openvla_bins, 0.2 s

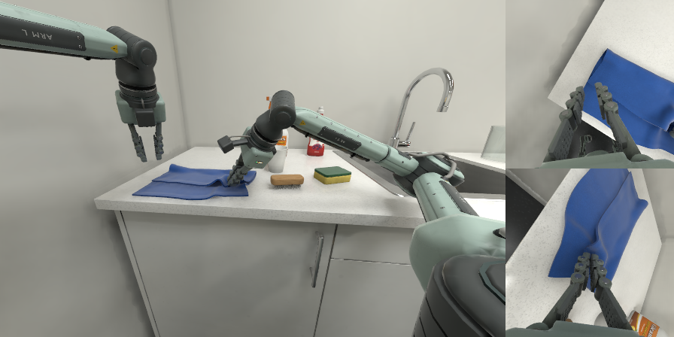R -56 30 480, -45 57 68, -18 -81 56, 3. L -279 -42 460, -28 68 68, 83 -19 53, 23. Camera 221, 0 -94 -34

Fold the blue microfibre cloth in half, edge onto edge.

128 128 128 128 128 128 0 119 131 149 137 127 133 51
